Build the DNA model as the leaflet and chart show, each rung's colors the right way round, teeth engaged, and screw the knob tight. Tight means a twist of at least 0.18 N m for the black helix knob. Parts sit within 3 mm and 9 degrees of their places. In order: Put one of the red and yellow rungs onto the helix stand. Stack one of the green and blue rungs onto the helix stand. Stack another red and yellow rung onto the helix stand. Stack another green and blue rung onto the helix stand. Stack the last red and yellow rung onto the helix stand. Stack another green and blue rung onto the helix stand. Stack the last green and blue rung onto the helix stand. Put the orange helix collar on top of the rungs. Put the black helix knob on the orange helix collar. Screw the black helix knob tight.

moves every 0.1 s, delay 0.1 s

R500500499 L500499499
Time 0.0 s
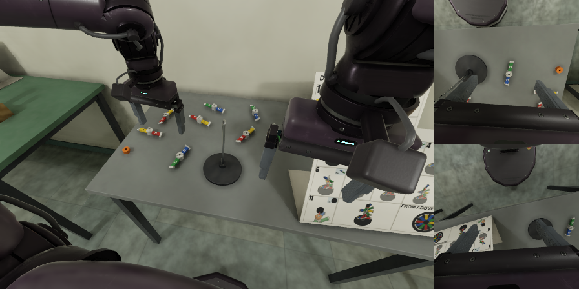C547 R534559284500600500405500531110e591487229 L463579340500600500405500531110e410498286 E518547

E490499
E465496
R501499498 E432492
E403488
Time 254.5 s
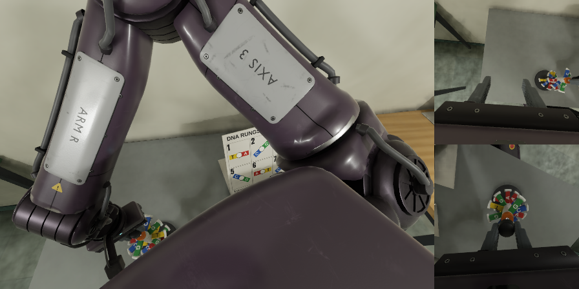C556 R446633265501600500419501442028e487510302 L376589248493589545599500516060e399550150 E462556

R502505499e496507502
R501505499e496507502
R501505500e497508503
R502505500e498509505
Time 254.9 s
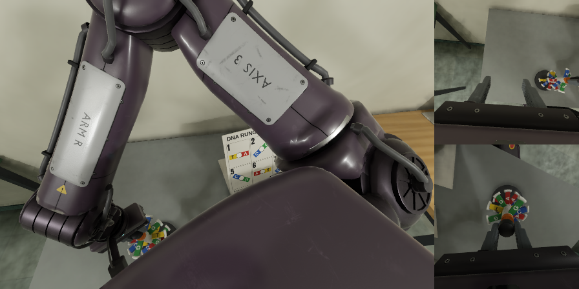C556 R446635265501600500419501442028e486513303 L376589248493589545599500515060e399550150 E462556

R501503500e498509505
R501502500e498508504
R502502500
R502502499
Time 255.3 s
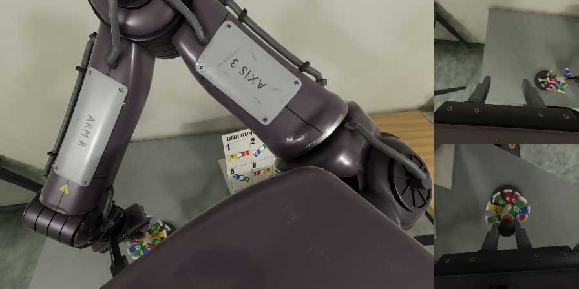C556 R446637265501600500419501441028e485516305 L376589248493589545599500516060e399550150 E462556

hold
R502501500
R502502500
hold
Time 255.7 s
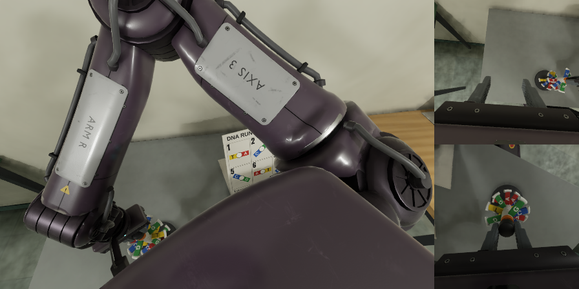C556 R446638265501600501419501442028e485517305 L376589248493589545599500515060e399550150 E462556

R502501500
hold
R502501500
hold
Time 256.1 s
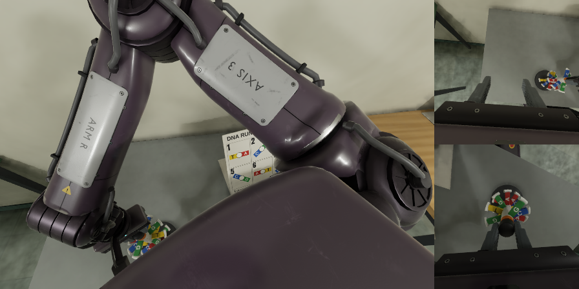C556 R446638265501600500419501442028e485517305 L376589248493589545599500516060e399550150 E462556

hold
R502499500
hold
hold
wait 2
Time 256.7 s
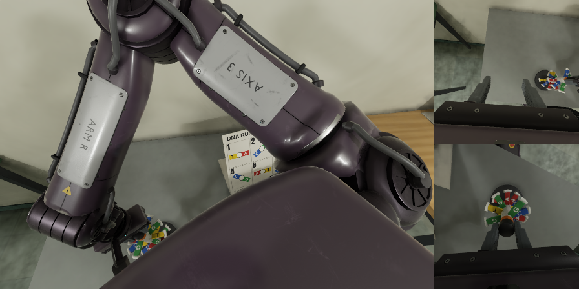C556 R446639265501600500419501442028e485518305 L376589248493589545599500515060e399550150 E462556

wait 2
R503500500500503500500
R503500500500509500500
R503501500500517500500
R503501500500523500500
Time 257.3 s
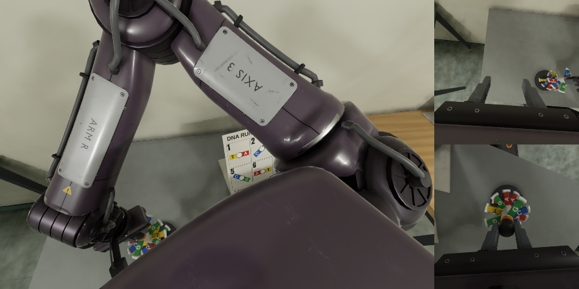C556 R446639265501600500414501449028e485518305 L376589248493589545599500515060e399550151 E462556

R502501500500530500500
R502501500500537500500
R502501500500541500500
R502501500500542500500
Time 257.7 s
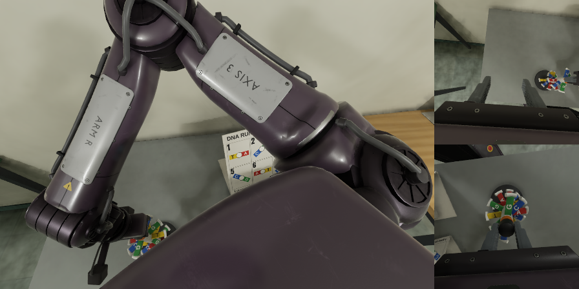C556 R446639265501600500400501495028e485522309 L376589248493589545599500515060e399550150 E462556

R502501500500543500500
R502501500500542500500
R502500500500542500500
R501500500500542500500
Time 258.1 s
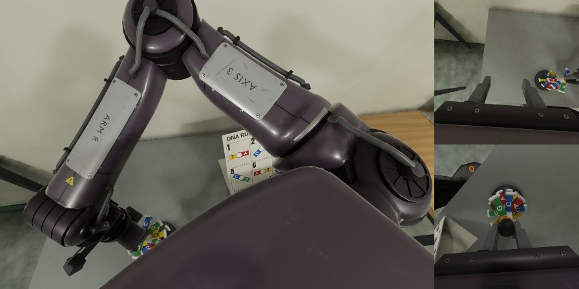C556 R446639265501600500416501555028e486528313 L376589248493589545599500515060e399550150 E462556

R501501500500542500500
R501501500500542501500
R501500500500542500500
R501500501500542500500
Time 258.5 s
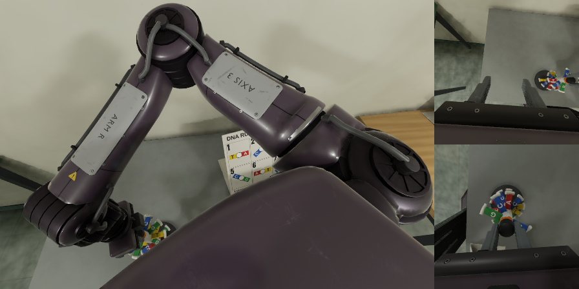C556 R446639265500600499465501594028e486535317 L376589248493589545599500515060e399550150 E462556

R501501501500542500500
R501501501500541500500
R501501501500541500500
R501500501500542500500
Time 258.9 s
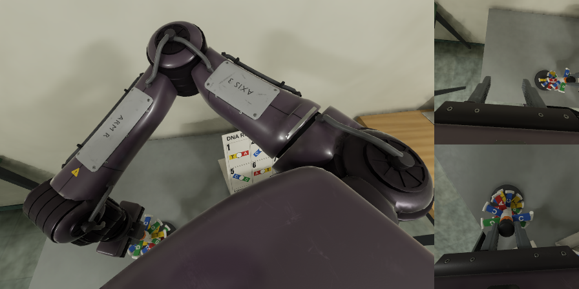C556 R446639265500600499527501596028e487541320 L376589248493589545599500515060e399550151 E462556

R501500501501542500500
R501501502501542500500
R501501502500541500500
R501501502500541500500
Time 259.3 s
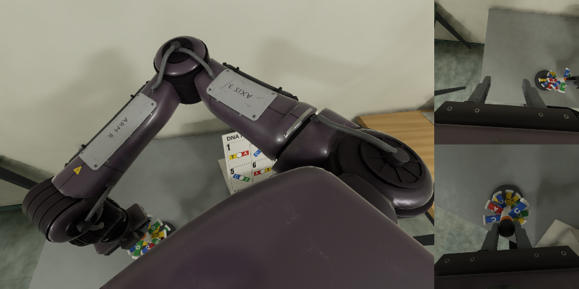C556 R446639265500600499579501562028e488547321 L376589248493589545599500515060e399550151 E462556

R501501502501542500500
R501500502501542500500
R502501502500541500500
R502501502500541500500
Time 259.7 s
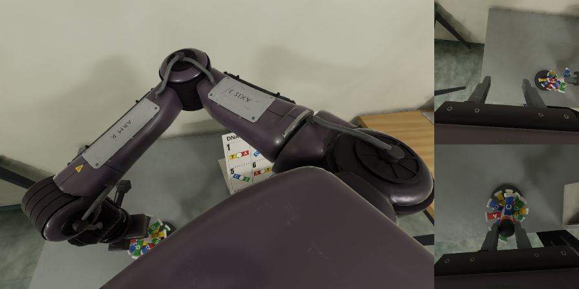C556 R446639265499600500600501504028e489552322 L376589248493589545599500515060e399550151 E462556

R502501502501541500500
R502501502501542500500
R502501502500542500500
R502500502500541500500
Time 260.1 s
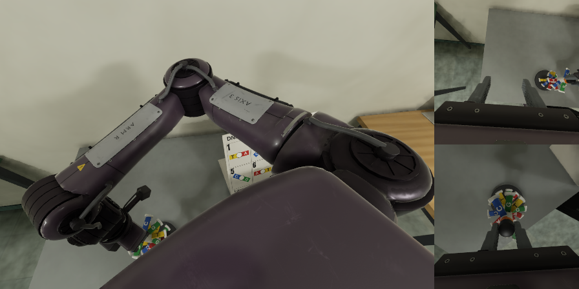C556 R446639265499600500583501444028e490556322 L376589248493589545599500515060e399550151 E462556

R503501502500541499500
R503501502500542499500
R503501502500538499500
R503501502500532499500
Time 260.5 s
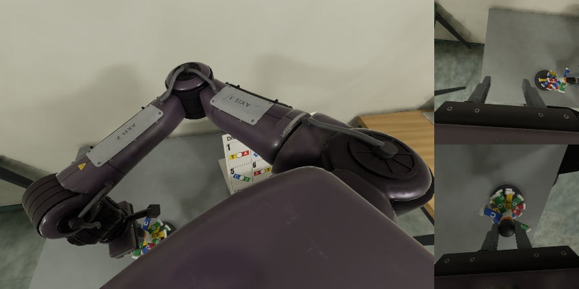C556 R446639265499600500535500406028e490558322 L376589248493589545599500516060e399550151 E462556

R503501501500521500500
R503501501500509500500
hold
hold
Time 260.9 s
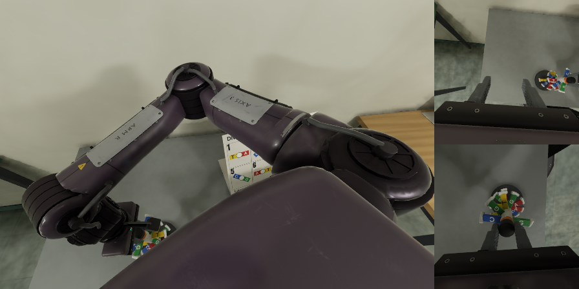C556 R446639265499600500510500400028e490558322 L376589248493589545599500516060e399550151 E462556

R503500501e497491498
Re496486498
R503499501
Re497491498
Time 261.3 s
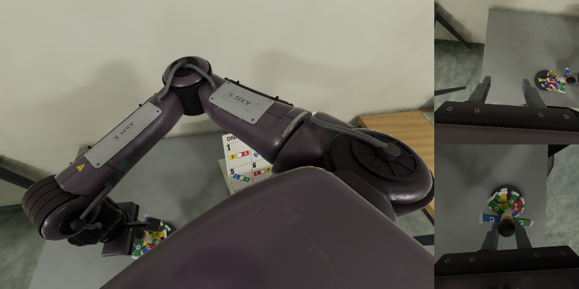C556 R446639265499600500510500400028e489555322 L376589248493589545599500515060e399550151 E462556

hold
hold
hold
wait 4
R502498500e498495498
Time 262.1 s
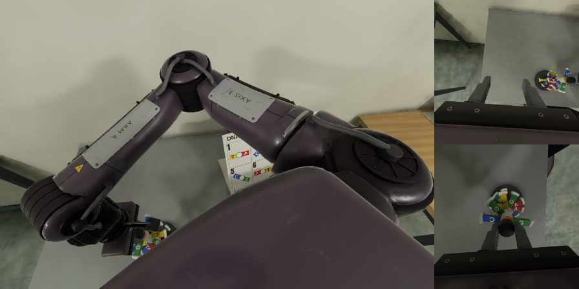C556 R446639265500600500510500400028e489553322 L376589248493589545599500515060e399550151 E462556

Re496491497
hold
hold
hold
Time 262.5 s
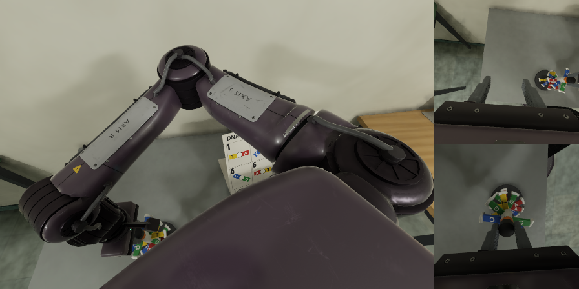C556 R446638265500600500510500400028e489550321 L376588248493589545599500516060e399550151 E462556

hold
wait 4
R501499500e497495498
Re497494498
hold
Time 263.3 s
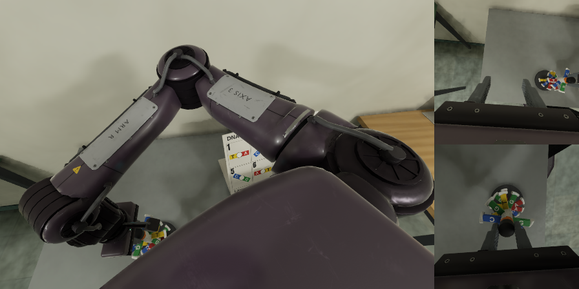C556 R446639265500600501510501401028e488550321 L376589248493589545599500516060e399550150 E462556

hold
R501499500500500500500
R501499500500500500504
hold
hold
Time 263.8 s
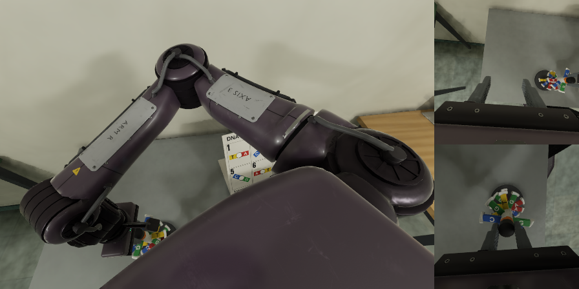C556 R445639265500600501510501401028e488549321 L376589248493589545599500516060e399550150 E462556

hold
hold
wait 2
R501499500500500500516
hold
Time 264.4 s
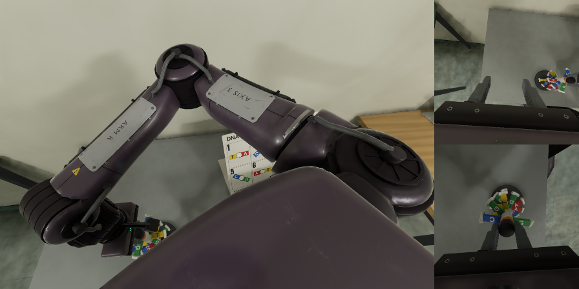C556 R445639265500600501510501401029e488549320 L376589248493589545599500515060e399550150 E462556

hold
hold
hold
hold
R502500500500496500500
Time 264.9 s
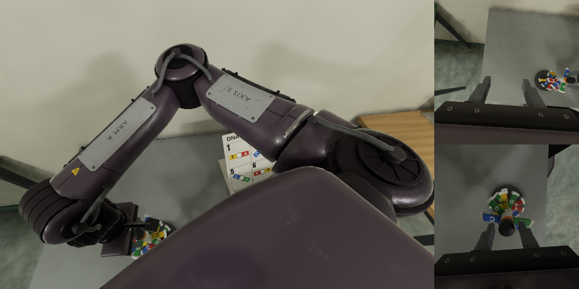C556 R445639265500600501510501401045e488549320 L376589248493589545599500515060e399550150 E462556

R502500500500475500500
R502499499500453500500
R502499499500443500500
R502499500500441500500
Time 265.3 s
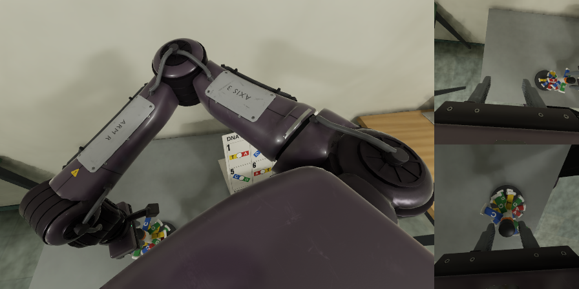C556 R445639265500600501555501416045e487547320 L376589248493589545599500516060e399550150 E462556

R502499501500441500500
R501499500500441500500
R501500499500441500500
R501500499500441500500
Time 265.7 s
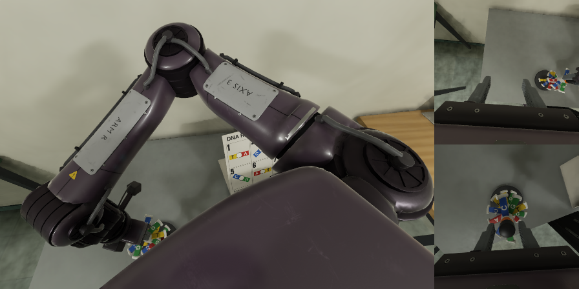C556 R445639265500600501600500491045e487541319 L376589248493589545599500516060e399550150 E462556

R502499500500441500500
R502499500500441500500
R502499500500441500500
R502499500500441500500
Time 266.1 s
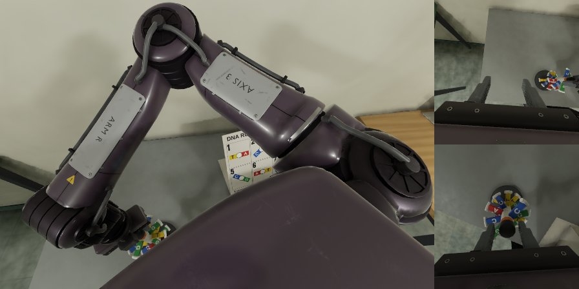C556 R445639265500600500569500572045e486534316 L376589248493589545599500516060e399550150 E462556

R501499500500441500500
R501500500500445500500
R501499500500466500500
R501499500500488500500
